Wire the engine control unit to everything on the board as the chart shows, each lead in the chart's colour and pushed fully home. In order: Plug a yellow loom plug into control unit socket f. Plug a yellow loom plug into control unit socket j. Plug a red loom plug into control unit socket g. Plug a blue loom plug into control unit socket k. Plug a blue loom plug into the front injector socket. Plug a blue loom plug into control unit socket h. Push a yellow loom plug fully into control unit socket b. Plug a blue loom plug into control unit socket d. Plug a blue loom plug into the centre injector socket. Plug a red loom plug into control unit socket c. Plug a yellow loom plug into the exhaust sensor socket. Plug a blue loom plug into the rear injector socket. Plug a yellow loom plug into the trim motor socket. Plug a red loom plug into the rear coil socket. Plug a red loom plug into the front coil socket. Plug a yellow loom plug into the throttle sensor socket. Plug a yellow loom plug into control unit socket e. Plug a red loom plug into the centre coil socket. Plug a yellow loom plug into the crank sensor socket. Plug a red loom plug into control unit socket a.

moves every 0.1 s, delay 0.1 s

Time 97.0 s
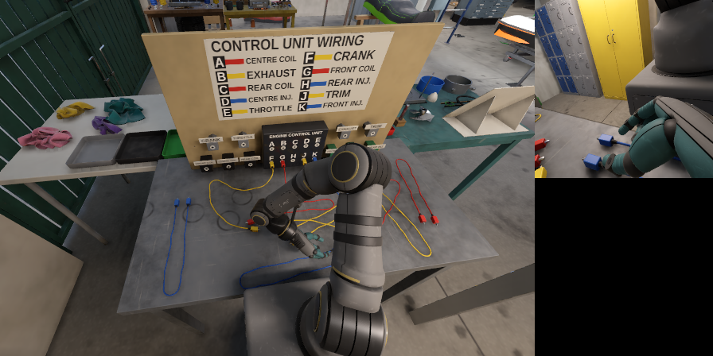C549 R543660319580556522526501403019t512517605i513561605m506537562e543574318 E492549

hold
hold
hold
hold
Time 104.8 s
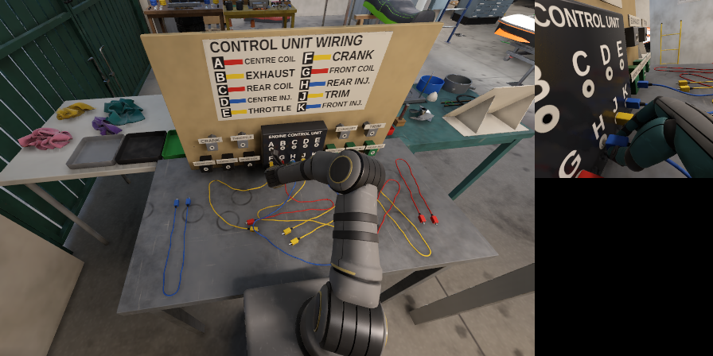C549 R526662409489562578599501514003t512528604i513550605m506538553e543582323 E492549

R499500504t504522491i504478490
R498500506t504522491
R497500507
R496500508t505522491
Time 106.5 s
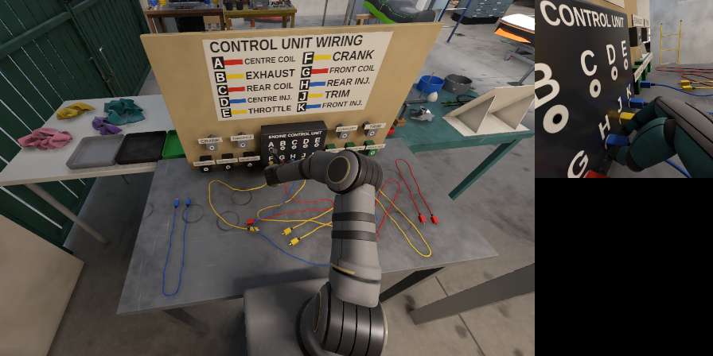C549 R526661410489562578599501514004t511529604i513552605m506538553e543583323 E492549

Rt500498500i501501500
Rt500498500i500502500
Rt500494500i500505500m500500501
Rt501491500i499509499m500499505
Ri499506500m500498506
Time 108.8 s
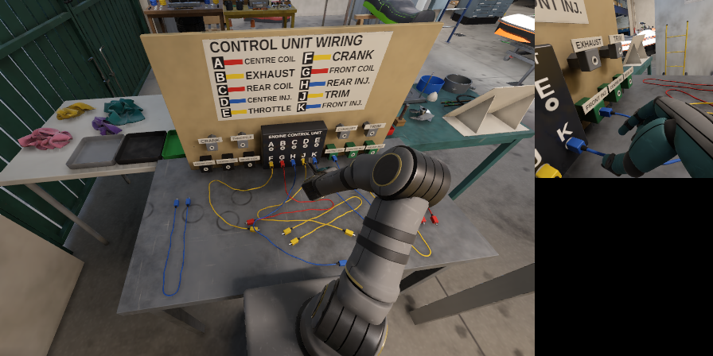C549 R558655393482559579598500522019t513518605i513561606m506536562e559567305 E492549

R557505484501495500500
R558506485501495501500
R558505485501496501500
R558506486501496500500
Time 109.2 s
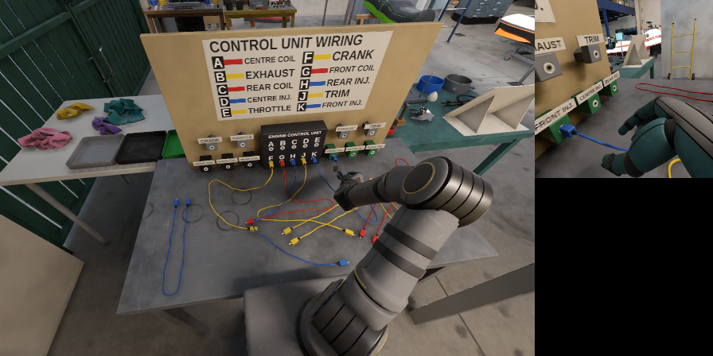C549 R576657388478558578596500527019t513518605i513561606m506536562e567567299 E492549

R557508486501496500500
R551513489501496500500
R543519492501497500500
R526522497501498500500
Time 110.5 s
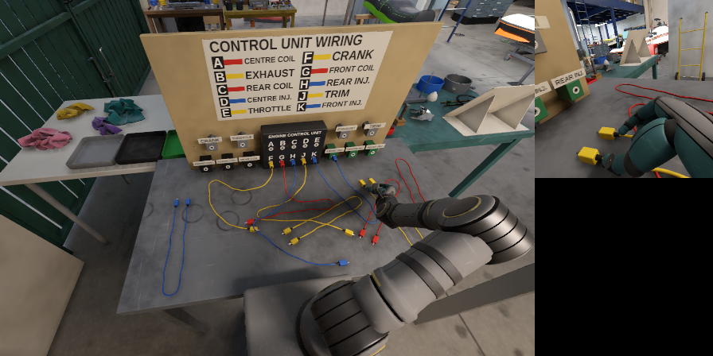C549 R603667383472557577594500534019t513518605i513561606m506536562e584579291 E492549

R488512524500496500500
R487515525500496500500t500503500i500496500
R491515520t500505499i500495499
R494513513t500503500i500497500
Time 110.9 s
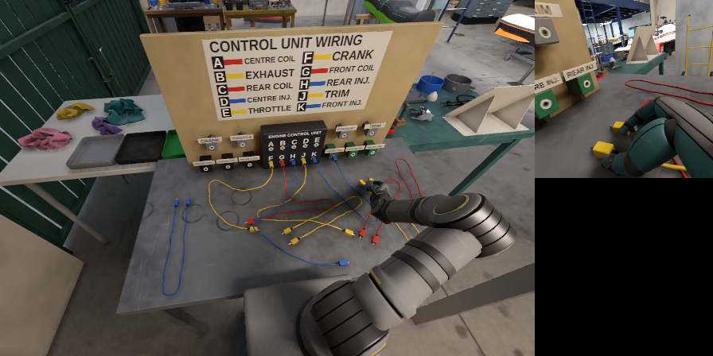C549 R599671390468557576592500538018t513518605i513561606m506536562e585584296 E492549

R497508507
R498504503
hold
Rt499503500i500497500
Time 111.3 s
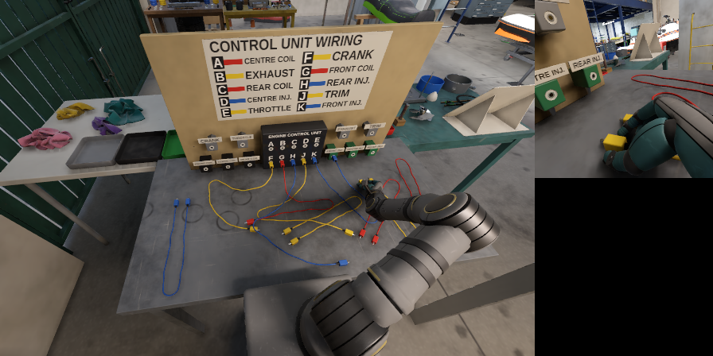C549 R598675393468557576592500539013t514521605i513558606m506536562e585588299 E492549

Rt499505500i500494500
hold
Rt499506500i500494500
Rt499506500i500493500
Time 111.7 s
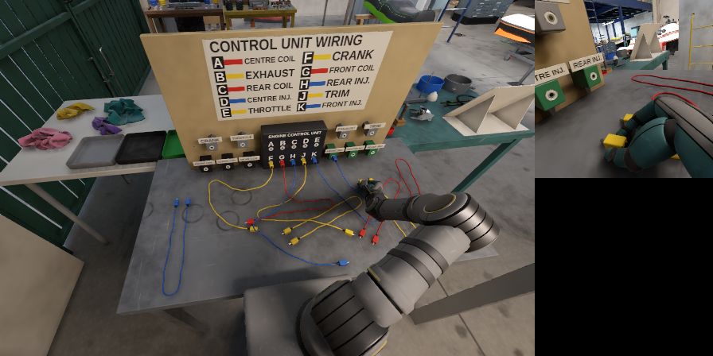C549 R598675393468557576592500539007t514525605i513553606m506536562e585588299 E492549

Rt499506500i500493500
Rt499504498i500494498
Rt500511496i502489495m500500498
R499500500t501517493i503483492m500500497
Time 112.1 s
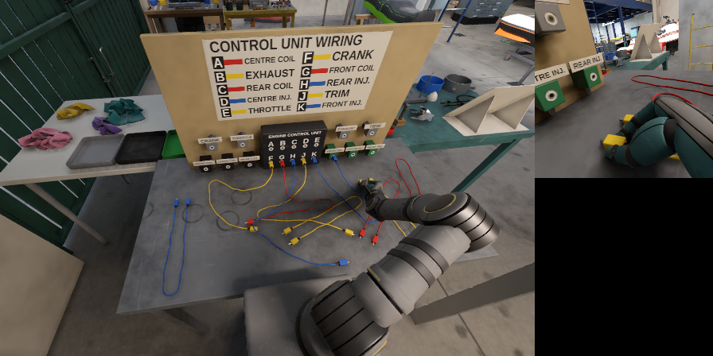C549 R598674393468556576592500539004t513527605i513551606m506536562e585588299 E492549

R500492499t502526489i505476488
R500481496t502527488i505475488m500500497
R500467489t501520492i503481492m500500497
R499460481t501512496i502488496
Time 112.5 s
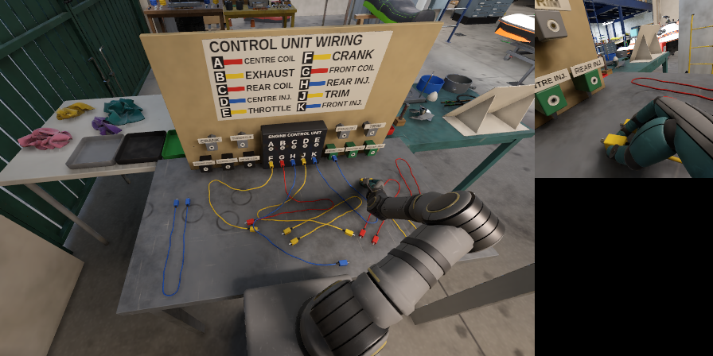C549 R598670392468557576592500539002t513528604i513550605m506536558e584586298 E492549

R498459470m500500497
R495464461t503514495i495485494e490464463
R493471454t504517494i500481492m500500498
R491477451t504520492i503479491m500500498
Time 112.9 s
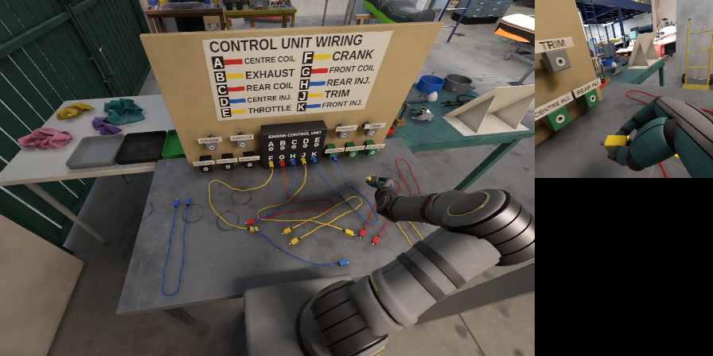C549 R597655378468557576592500538002t511529604i513550606m506537555e579569284 E492549

R491484452t504523491i504477489m500501498
R491490456t504525489i505474487
R492494465t505526488i504473486
R494496475
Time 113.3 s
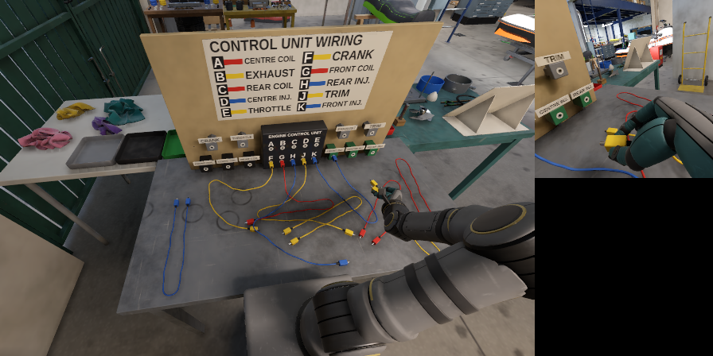C549 R594651364468557576592500538002t510529604i515550606m506537553e575562275 E492549

R497498487i504474487
R499499495t506519493i503480492
Rt505512496i501487495
hold
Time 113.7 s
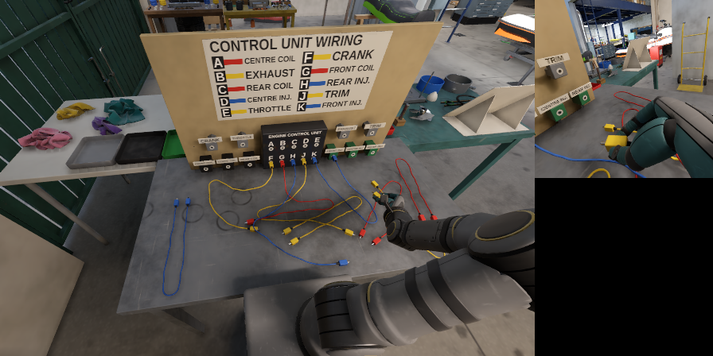C549 R593650359468557576592500539003t511529604i513550606m506537553e572559272 E492549

Rt503512496
Rt501513496
hold
R499500501
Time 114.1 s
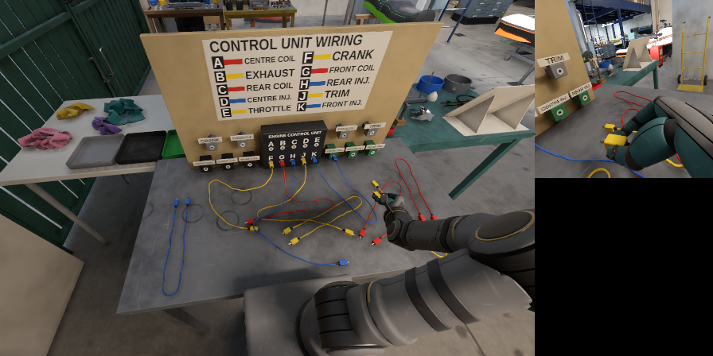C549 R593650359468557576592500539003t513528604i513550606m506537553e572559271 E492549

hold
hold
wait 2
B499502500
B497510500
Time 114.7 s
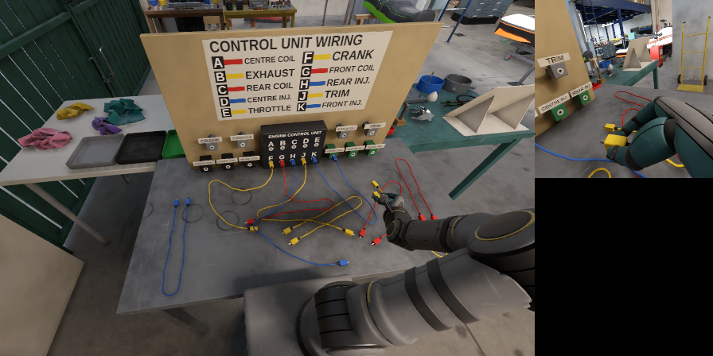C549 R592650359468557576592500539003t512528604i513550605m506537553e572559271 E492549

B493523500
B488537500
B484547500
B481555500
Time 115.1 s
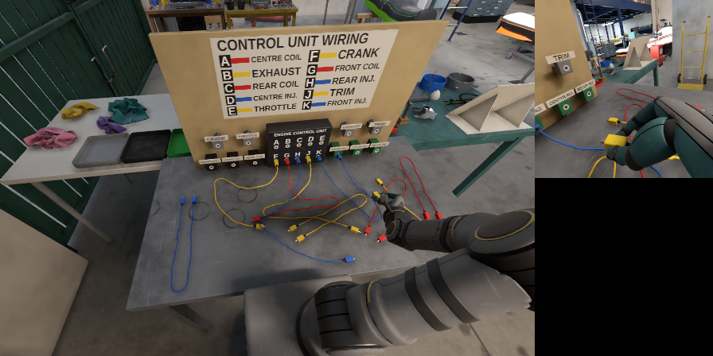C549 R592650358468557576592501539003t512528604i513550605m506537553e571559271 E492549

B480559499
B481559499
Rt500513496 B482556500
B484549500
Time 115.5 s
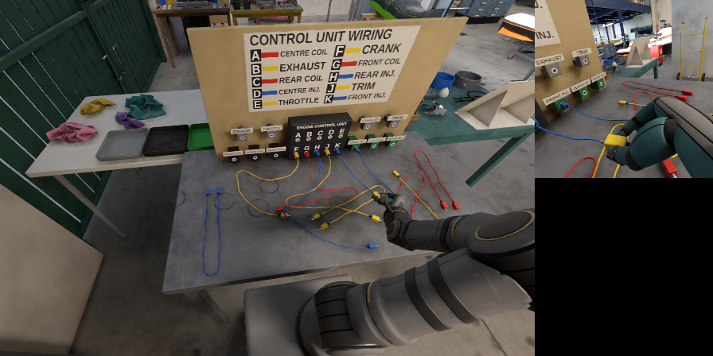C549 R593650359468557576592500539003t512528604i513550605m506537553e572559272 E492549

B487539500
B491527500
B495513500
hold
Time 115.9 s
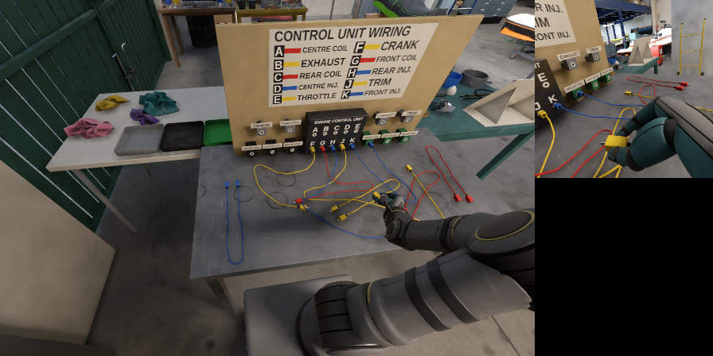C549 R593649359468557576592500539003t510528604i513550605m506537553e573559272 E492549

hold
hold
hold
Rt503514496
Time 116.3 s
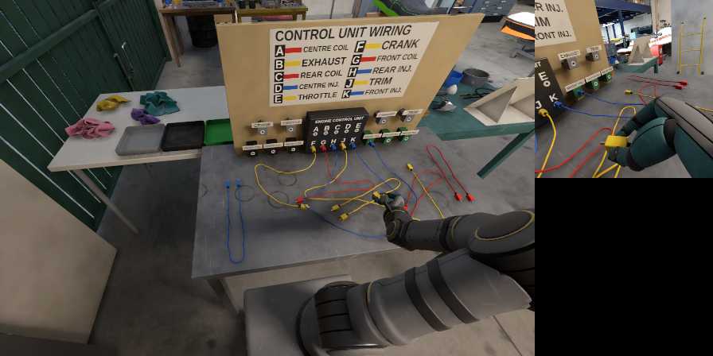C549 R592650359468557576592500539003t510528604i513550605m506537553e572559271 E492549

hold
hold
R495490505500501500500
R490479509500503500500
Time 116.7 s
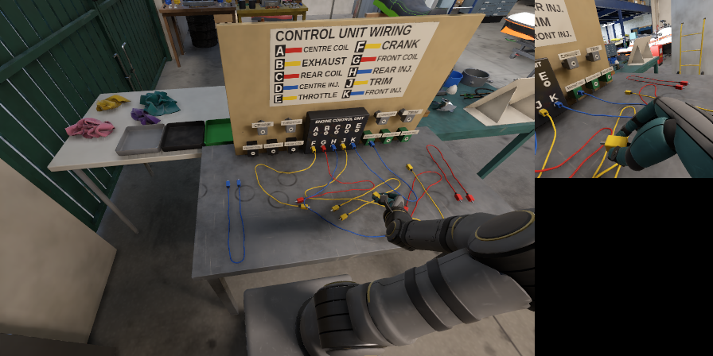C549 R592650359468557576592500539003t510528605i513550605m506537553e572559271 E492549

R482466517500505500500
R478458523500506500500
R473457532500508500500
R471461539500509500500t504517494i503485494
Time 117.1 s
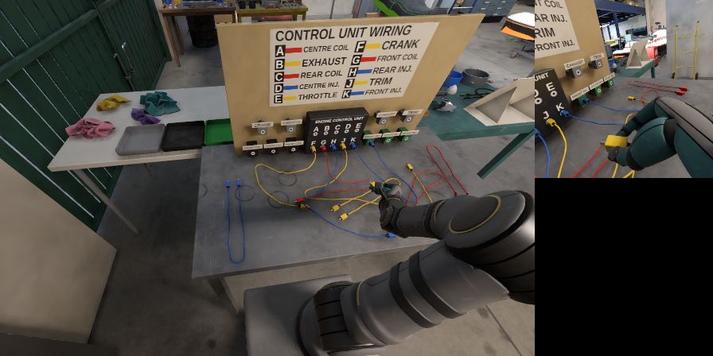C549 R586637365473557578594500533003t510528605i513550605m506537553e554551274 E492549

R469469546500510500500t504519493i503482493
R468477550500510500500t504522491i504480491
R470490553500509500500t504524490i504478490
R473501555500508500500t505526488i505475488
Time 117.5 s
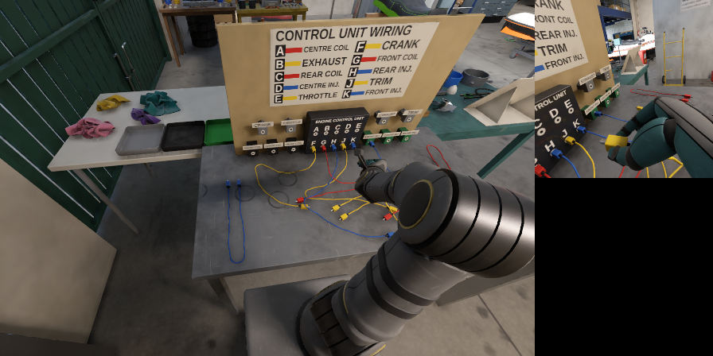C549 R577627380481557580597500523003t511528604i513550605m506537553e548550278 E492549

R478513556500506500500t505527487i505474487e526526548
R481521556500504500500t506526488e526533551
R485528554
R488531553500501501500
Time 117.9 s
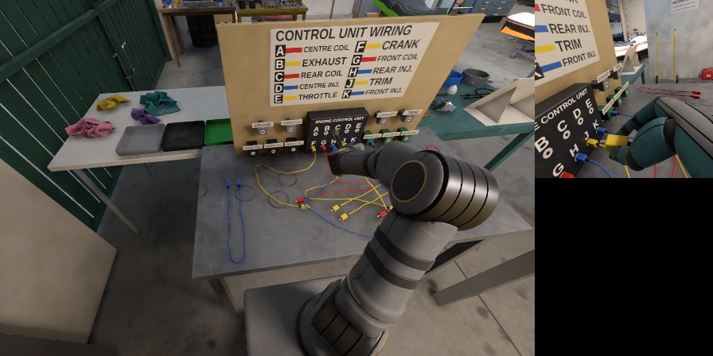C549 R568630400487557581599500515002t510529604i514550605m506537553e555558295 E492549

R490529551
R492524548
R495516539
R497509529
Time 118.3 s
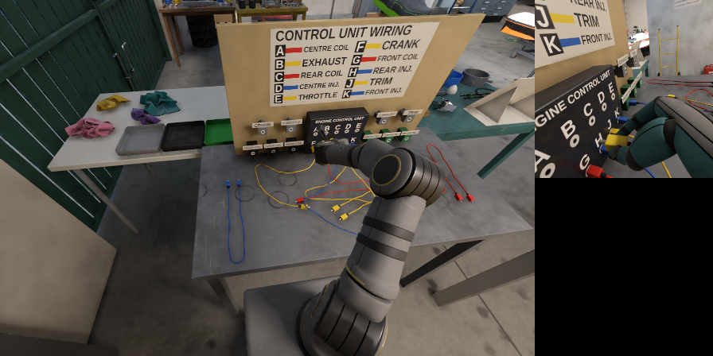C549 R563640419488557581599501515002t510529604i514550605m506537553e558573311 E492549

R500504516
hold
Rt506520492i503480492
Rt505512496i501488496
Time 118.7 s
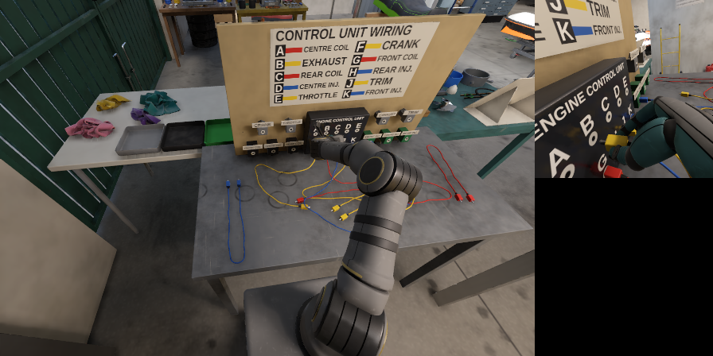C549 R562643427488557581599501514002t510529604i514550605m506537553e556579317 E492549

hold
Ri502486495
hold
hold
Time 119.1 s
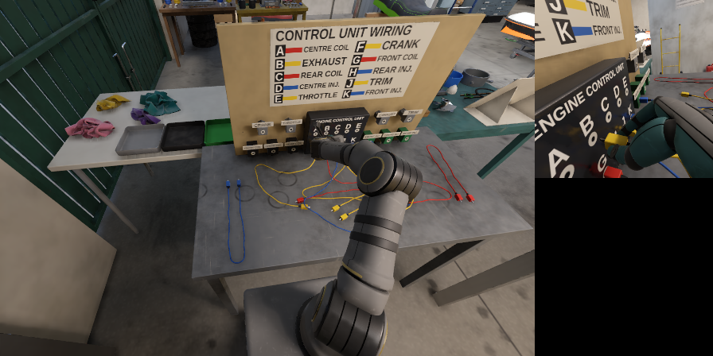C549 R562643427488557581599501514003t513529604i513551606m506537553e557579317 E492549

R501499500
hold
Rt500513496
hold
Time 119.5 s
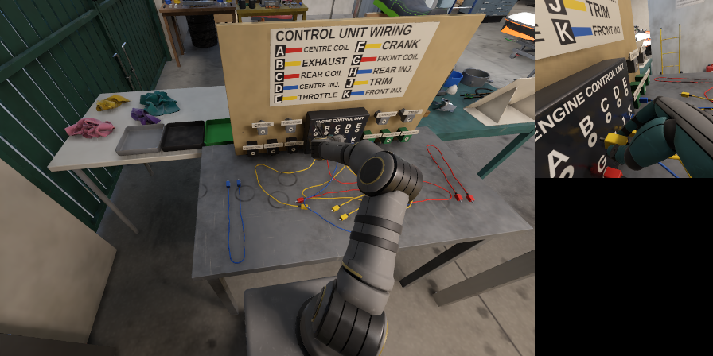C549 R563643427488557581599501514003t513529604i513551606m506537553e557579317 E492549

hold
hold
R499499502495501499500
R499499504491501498500t501511496i502488496
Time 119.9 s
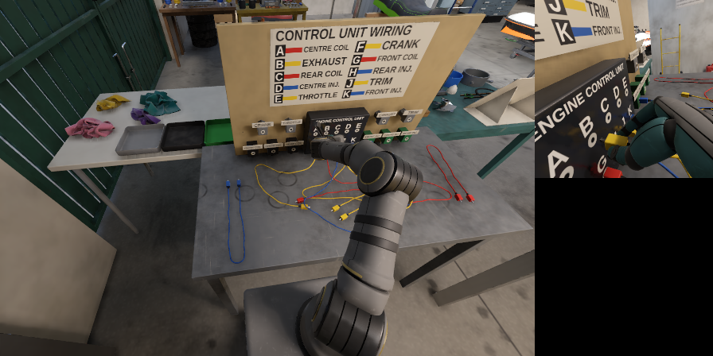C549 R563643427488557581599501514003t512529604i513551606m506537553e557579317 E492549

R498499506488501498500t501510497i502489497
R498499507488501498500
R499499507491501499500t502509498i502490497
R499500507
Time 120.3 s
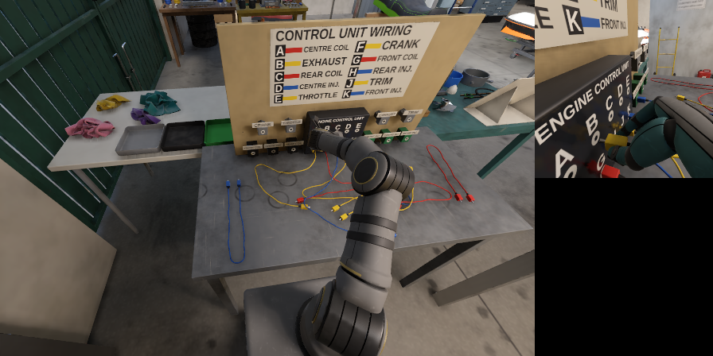C549 R562643429491568573599500513003t511528604i513551606m506537553e555581318 E492549

R500500506
R499500506t501509497i501491497
hold
Ri501490497
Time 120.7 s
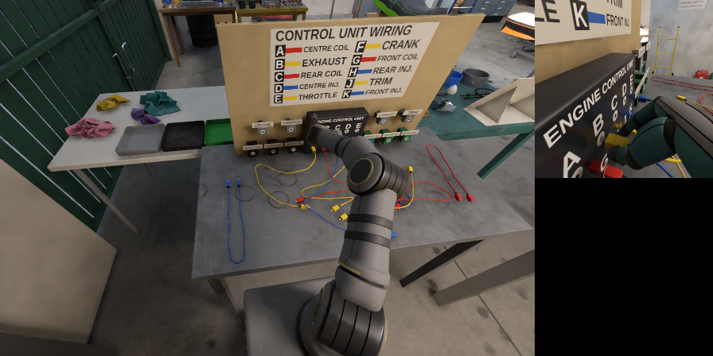C549 R562643431491570571599500512003t511528605i514551606m506537553e554583320 E492549

Rt502511497i501488496
Rt503512496i502486495
Rt503514495i503485494
Rt503518493i503481492
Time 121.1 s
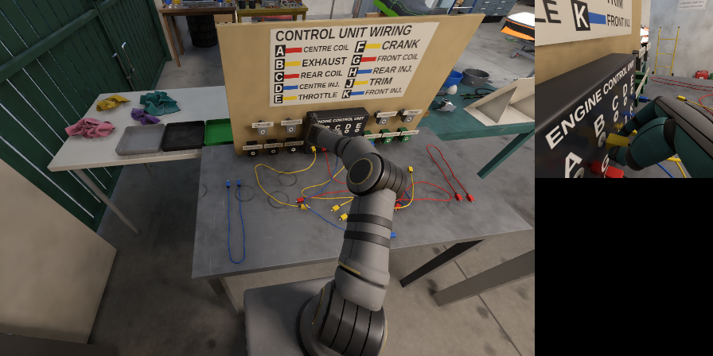C549 R562643431491570571599500512003t511529604i513551606m506537553e553584321 E492549

R498499503t504523490i505476489
R497498505t504524490i505475489
R496498507
R495499508t505523490i505475488
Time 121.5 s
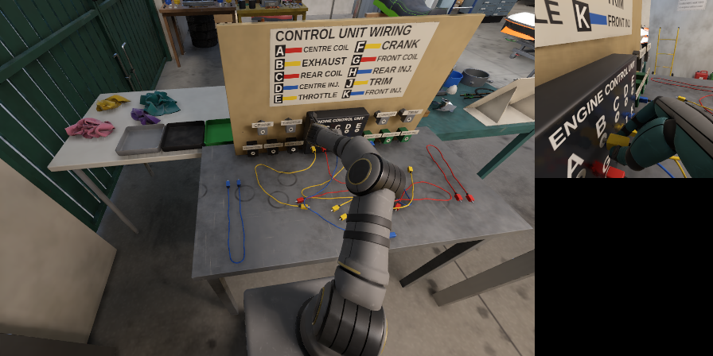C549 R562643432491570571599500512002t510530604i513551606m506537553e553584321 E492549

R495500509
R495500509
R496500509
R496500509t509521491
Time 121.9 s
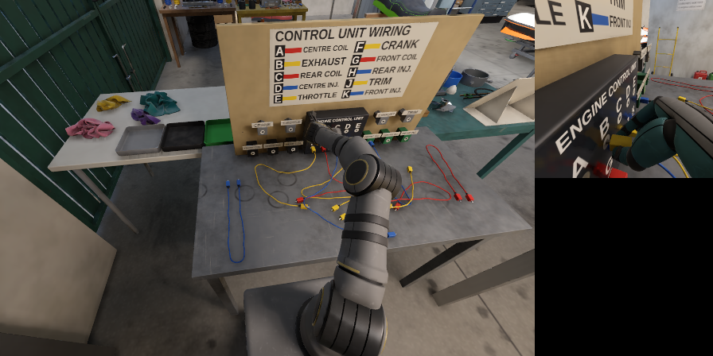C549 R561642433492570571599500512001t507531603i513552606m506537553e552586323 E492549

hold
R496501508
hold
Rt509521491
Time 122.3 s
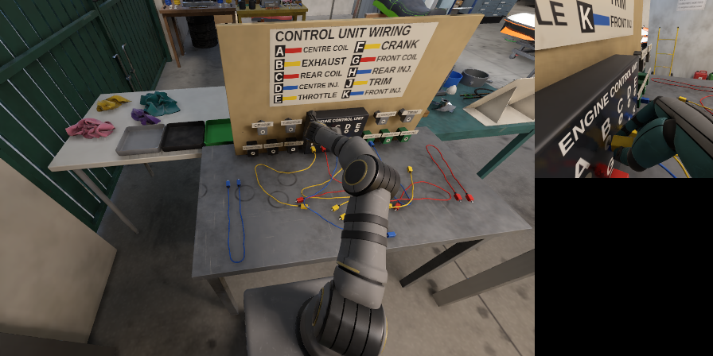C549 R561642434492570571599500512000t505532603i513551606m506537553e552586323 E492549

hold
R496501506t510520492i505475489
R497501502t510519493i505476490
R497501498
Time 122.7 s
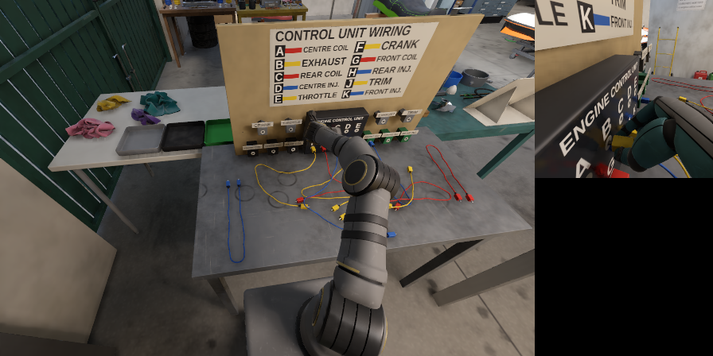C549 R561642434492570571599500512000t505532603i513551606m506537553e552586323 E492549

R496500497t509517493i504477490
R495500499
R495500502t506517494i504477491
R495500506t504516494
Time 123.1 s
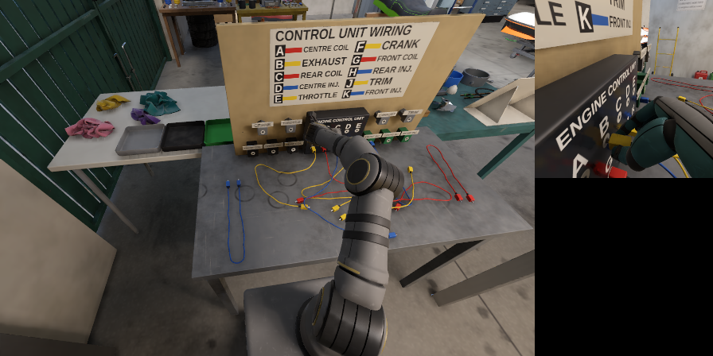C549 R561642432491570571599500512001t509531603i515552606m506537553e552584321 E492549

R494500508i502477490
R494500509
R494500508
hold
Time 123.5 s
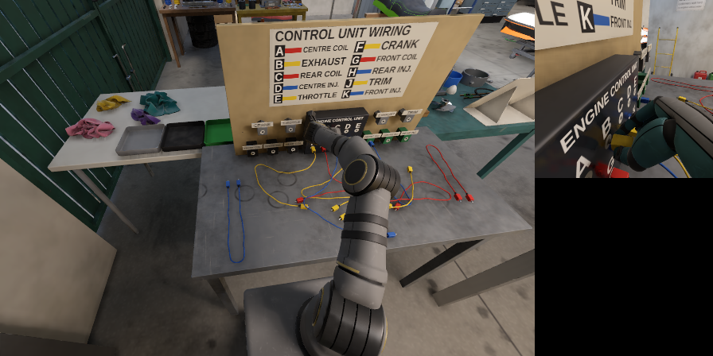C549 R561642433492570571599500511000t506532602i515552606m506537553e552586323 E492549

hold
hold
R495500503t509514495
R495500500
R494501499
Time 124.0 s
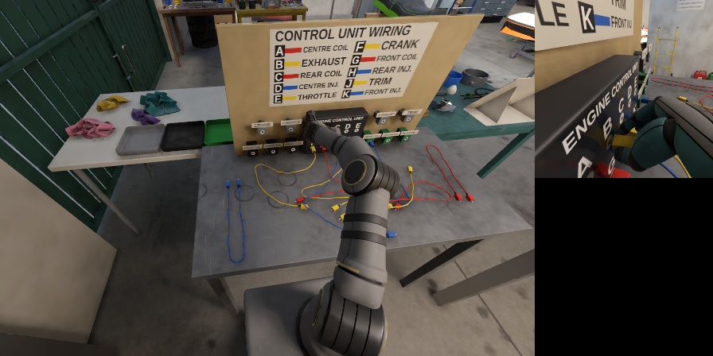C549 R561642433492570571599500511000t505532602i516552606m506537553e551586323 E492549

R493501501
R493500503
R493500505
R493500507
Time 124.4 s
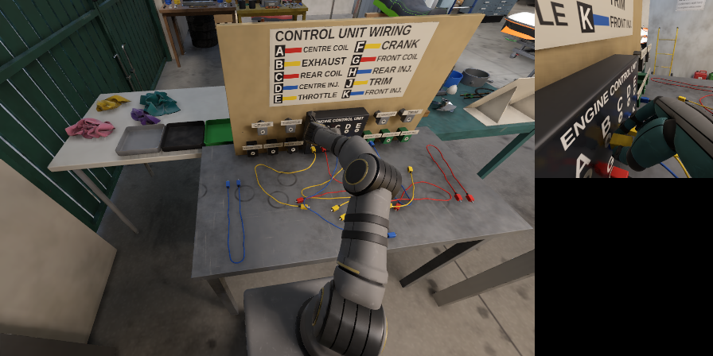C549 R561642433492570571599500511000t507532603i516553606m506537553e552585322 E492549

R493500508
hold
hold
hold
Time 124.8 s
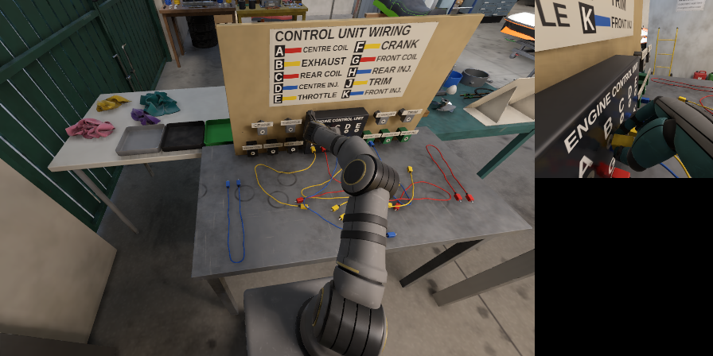C549 R560642434492570571599500511000t506532602i516552606m506537553e551586323 E492549

hold
R494501502
R495501498t507511497i501482493
R495501498t502504499i500494498
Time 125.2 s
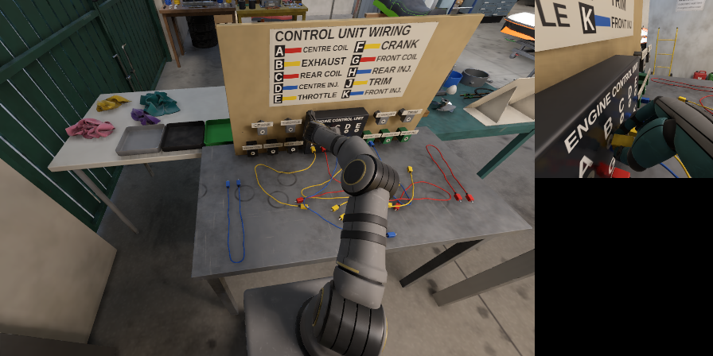C549 R560642433492570571599500511000t506532602i516553606m506537553e551586323 E492549

R495501499t499500500i499500500
Rt498499500i499500500
Rt498498500i500500499
Rt499497499i500500499
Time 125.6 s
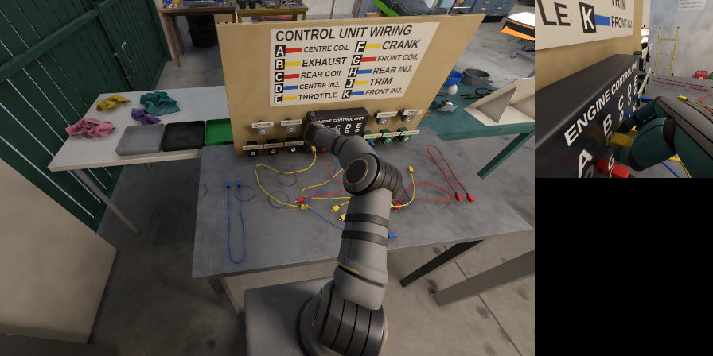C549 R560642432491570571599500512003t507532603i515557607m506537553e552585321 E492549

Rt500493500i500502499m500500501
Rt503489501i499506499m500499505
Rt505490502i498505499m500500505
Rt505493502m500500505
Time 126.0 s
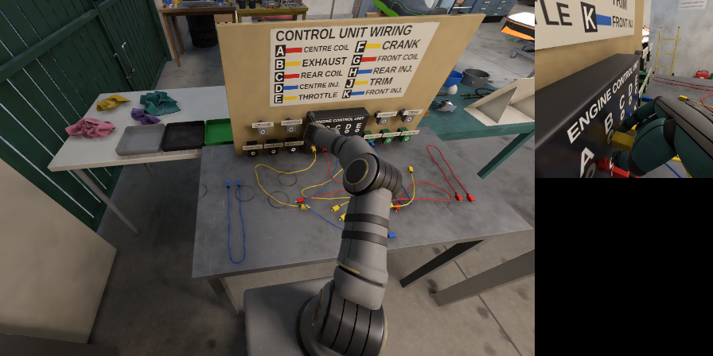C549 R560642432491570571599500512011t506525603i515560606m506537554e552585321 E492549

Rt504496501i499500500m499500505
Ri499498500
Rm500500503
hold
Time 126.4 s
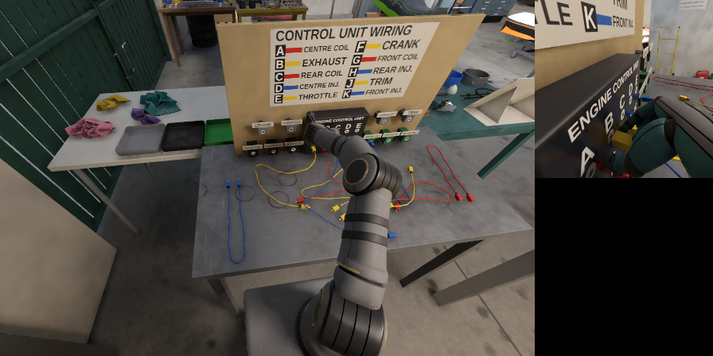C549 R560642432491570571599500513019t512518605i513562605m505537561e552585321 E492549

Rm500500501
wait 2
R502501498505501501500
R503501496509502501500t500503500i500497500
R505502495513502501500t501504499i501496499e505496496
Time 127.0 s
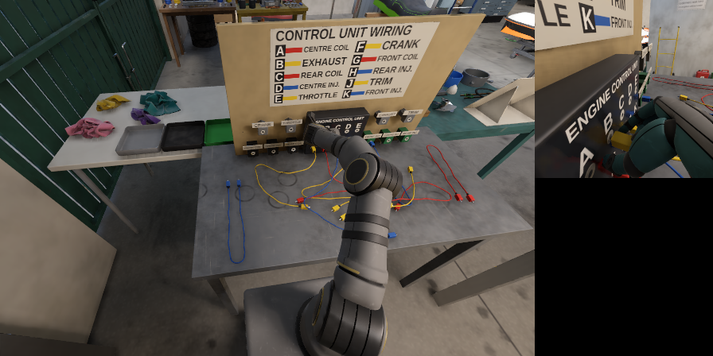C549 R560643432491567573599501512018t512518605i513561605m505537562e552584321 E492549

R505502495513502501500t501512497i501488497m500500498
R503501497509502501500t500502500i500498500m501500500
R502500499t501508498i501492498m500500499
Rt501514496i502486496m500500497
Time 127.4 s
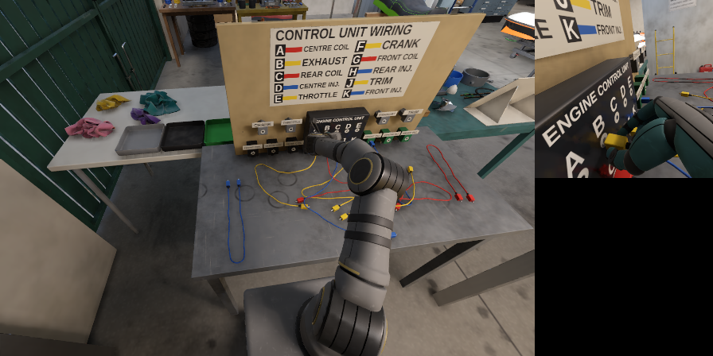C549 R561642431492556582600500509008t513525603i513554604m506536561e553583320 E492549

Rt500499501i500501501m499500501
Rt500498501i500502501
Rt501507498i501493498m500500501
R500500500t502519493i503481493m500500497
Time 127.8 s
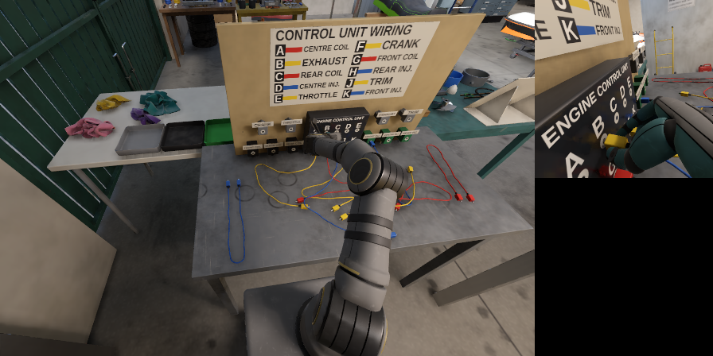C549 R561643431492556582600500509005t513527604i514552604m505536562e553583320 E492549

Rt502521492i503480492
R499499502i502481492
R498499506m500500497
R496499509
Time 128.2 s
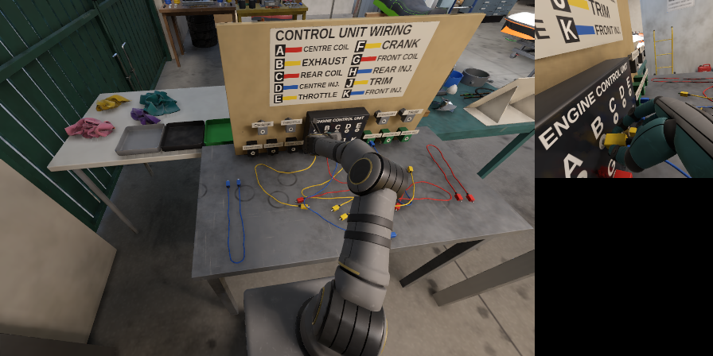C549 R562643431493557582600500509000t512530603i521550604m505536559e553583320 E492549

R496500510m500500497
R496500510
R497501510m500500498
hold
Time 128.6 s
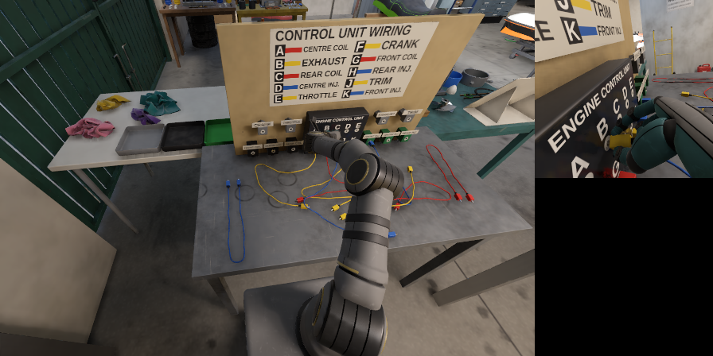C549 R561642433493556582600500508000t506532602i521549604m505536555e552585322 E492549

hold
Ri495485493m500501498
hold
hold
